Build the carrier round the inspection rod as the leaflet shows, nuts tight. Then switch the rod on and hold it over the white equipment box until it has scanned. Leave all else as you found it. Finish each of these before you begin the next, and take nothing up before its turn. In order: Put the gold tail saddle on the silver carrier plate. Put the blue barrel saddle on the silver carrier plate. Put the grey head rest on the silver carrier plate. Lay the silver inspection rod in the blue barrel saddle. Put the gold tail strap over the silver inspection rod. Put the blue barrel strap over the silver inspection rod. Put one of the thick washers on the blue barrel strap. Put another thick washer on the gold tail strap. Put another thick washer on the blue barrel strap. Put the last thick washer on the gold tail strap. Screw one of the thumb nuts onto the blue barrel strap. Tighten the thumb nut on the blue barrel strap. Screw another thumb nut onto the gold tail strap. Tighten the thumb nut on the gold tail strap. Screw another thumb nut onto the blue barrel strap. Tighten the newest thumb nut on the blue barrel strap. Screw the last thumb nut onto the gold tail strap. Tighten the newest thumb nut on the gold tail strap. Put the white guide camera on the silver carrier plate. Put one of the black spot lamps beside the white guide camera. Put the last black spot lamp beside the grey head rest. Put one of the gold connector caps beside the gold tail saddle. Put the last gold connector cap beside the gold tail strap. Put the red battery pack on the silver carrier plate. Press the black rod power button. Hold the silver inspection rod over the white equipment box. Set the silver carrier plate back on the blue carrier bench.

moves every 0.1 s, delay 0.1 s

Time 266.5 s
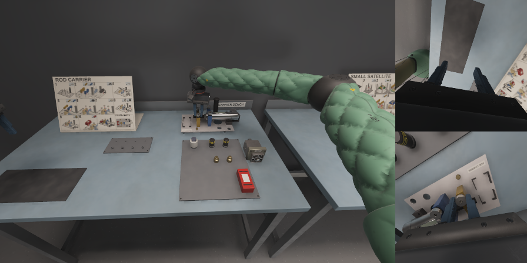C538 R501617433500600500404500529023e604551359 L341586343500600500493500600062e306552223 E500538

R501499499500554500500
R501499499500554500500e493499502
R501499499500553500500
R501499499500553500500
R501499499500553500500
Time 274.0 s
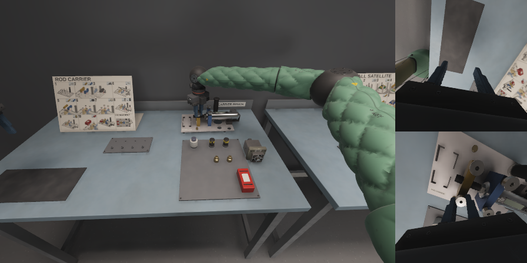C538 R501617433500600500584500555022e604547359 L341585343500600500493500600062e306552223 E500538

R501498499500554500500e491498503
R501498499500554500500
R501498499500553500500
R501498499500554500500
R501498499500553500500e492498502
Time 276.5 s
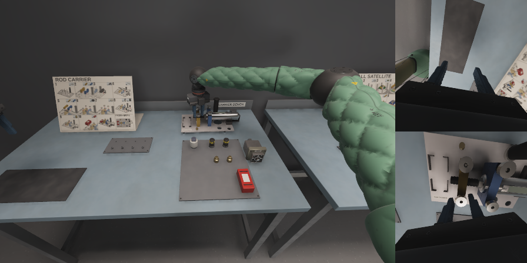C538 R501618433500600500588500548033e604546359 L341586343500600500493500600062e306552223 E500538

R501499499500445500500
R501498499500444501500
R501498499500445501500e494504502
R501499499500445500500
R501498499501446500500
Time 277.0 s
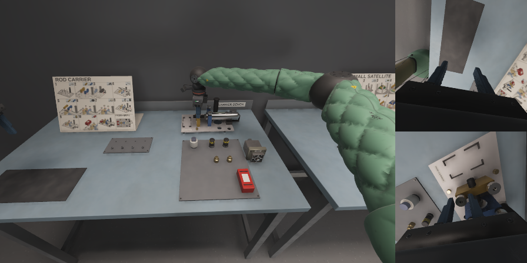C538 R501618433500600500502500600033e604548359 L341586343500600500493500600062e306552223 E500538

R501498499501445500500
R501499499500444500500
R501499499500445500500
R501499499500444500500
R501498499500445500500e492504503
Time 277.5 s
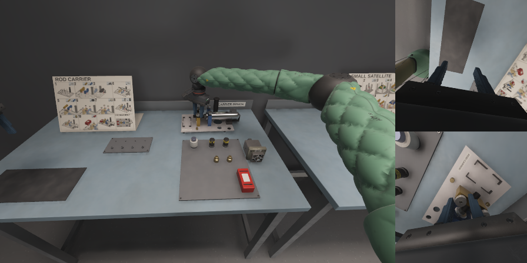C538 R501617433500600500415500553033e605551359 L341585343500600500493500600062e306552223 E500538

R501498499500446500500
R501498499500445500500
R501499498500444500500
R501498499501449500500
R501499499501470500500
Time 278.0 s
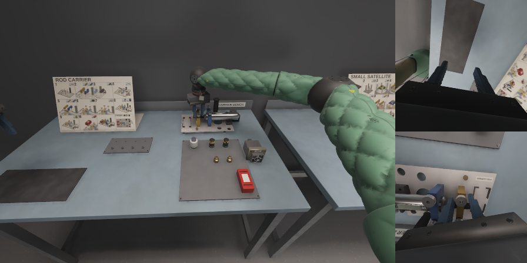C538 R501618433500600500411499454033e605553359 L341586343500600500493500600062e306552223 E500538

hold
hold
R501498499500500500467
R501498499500498500500
R501498499500500500500
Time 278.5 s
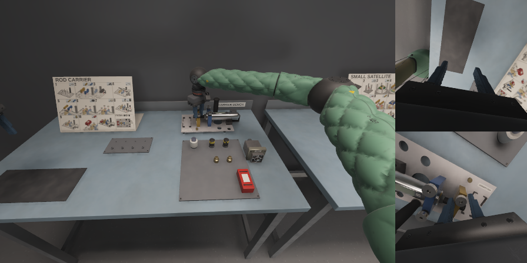C538 R501618433500600500427500432027e605553359 L341586343500600500493500600062e306552222 E500538

R501498499500520500500e491498503
R501499499500542500500
R501499499500551500500
R501499499500553500500
R501499499500553500500
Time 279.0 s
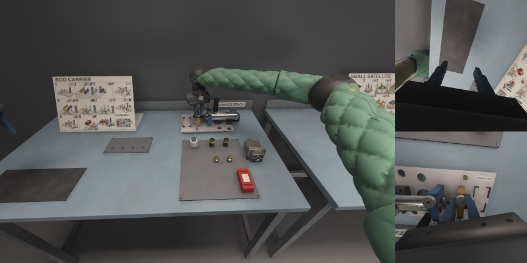C538 R501618433500600500403500475023e605551359 L341586343500600500493500600062e306552223 E500538

R501499499500554500500
R501499499500554500500e493500502
R501499499500554500500
R501499499500554500500
R501499499500554500500
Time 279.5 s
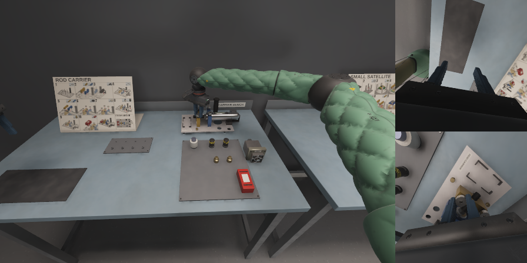C538 R501618433500600500427500568023e604551360 L341586343500600500493500600062e306552223 E500538

R501499499500554500500e493500502
R501499499501554500500
R501499499501554500500
R501499499500553500500
R501499499500554501500e493498502
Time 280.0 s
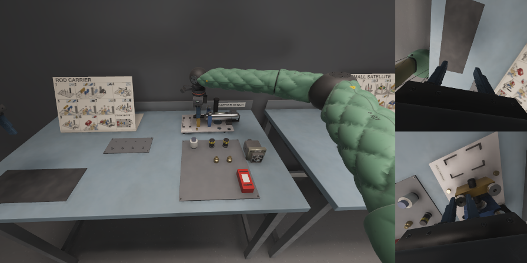C538 R501618433500600500518500598023e604549359 L341586343500600500493500600062e306552223 E500538

R501499499500554501500
R501499499500554500500
R501499499500554500500
R501499499500554500500
R501499499500554500500
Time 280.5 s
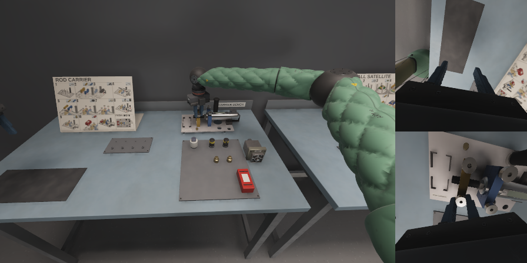C538 R501618433500600500593500537022e604547359 L341586343500600500493500600062e306552223 E500538

R501499499500553500500e492498502
R501499499500554500500
R501499499500554500500
R501499499500553500500
R501499499500553500500
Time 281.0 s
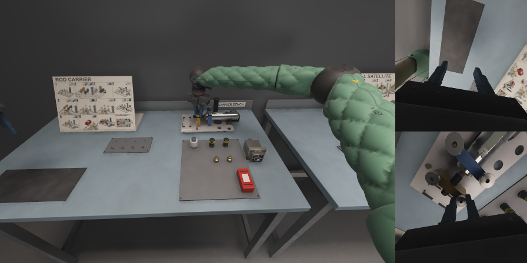C538 R501618433500600500580500440022e604544359 L341586343500600500493500600062e306552223 E500538

R501499499500554500500e492497502
R501499499500554501500
R501499499500554500500
R501499499500542500511
hold
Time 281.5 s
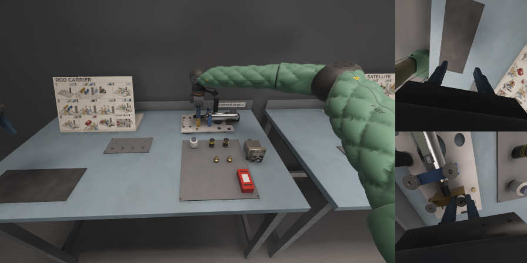C538 R501618433500600500493500400022e603542359 L341586343500600500493500600062e306552223 E500538

R501499499500492500500
R501498499500466500500
R501498499500451500500e493508503
R501498499500445500500
R501498498500444500500
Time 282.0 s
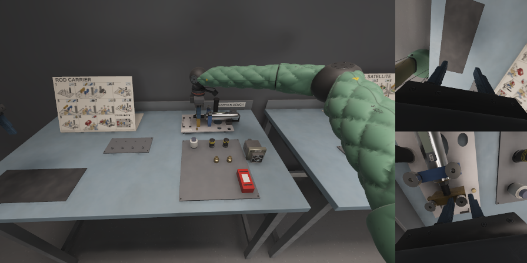C538 R501618433500600500519500402033e603543359 L341586343500600500493500600062e306552222 E500538

R501499498500444500500
R501499499501445501500e494507503
R501498500501445501500
R501498499500444500500
R501499499500444500500
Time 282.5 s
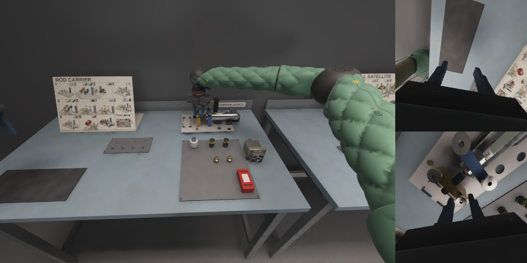C538 R501618433500600500594501466033e604545359 L341586343500600500493500600062e306552222 E500538

R501499499500444500500
R502498499500445500500
R501498499500444500500
R501498499501444500500e494504502
R501498499501444500500
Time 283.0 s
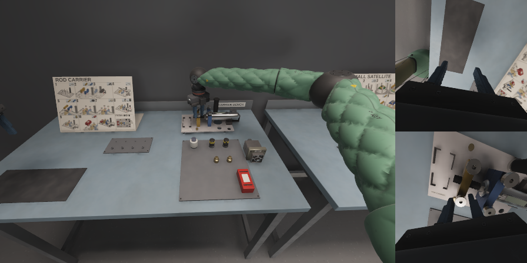C538 R501618433500600500576500565033e604549359 L341586343500600500493500600062e306552222 E500538

R501498499500445500500
R501499499500444500500
R501499499500445500500
R501499499500445500500
R501499499500444500500e492505503
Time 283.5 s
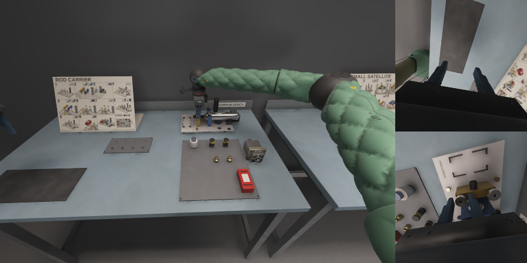C538 R501618433500600500482500598033e605550359 L341586343500600500493500600062e306552223 E500538

R501499498500445500500
R501498498500445500500
R501499499500444500500
R501498500500445500500
R501498499500444500500e493503502
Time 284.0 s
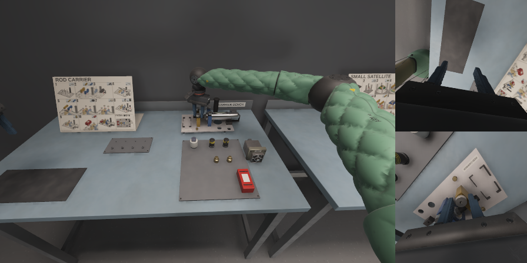C538 R501618433500600500406500534033e605552359 L341586343500600500493500600062e306552223 E500538

R501498499500445500500
R501498499500454500467
R501498499500474500500
R501499499500491500500
hold
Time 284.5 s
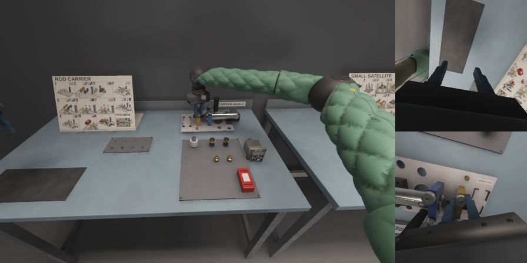C538 R501617433500600500413500452023e605551359 L341585343500600500493500600062e306552223 E500538

hold
hold
hold
R501499499500522500500
R501499499500544500500
R501499499500553500500
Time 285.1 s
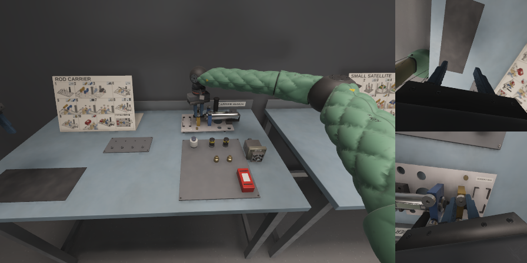C538 R501617433500600500405500470022e605551360 L341585343500600500493500600062e306552223 E500538

R501499499500554500500e493497502
R501499499500554500500
R501499499500553500500
R501499499500554500500
R501499499500554500500
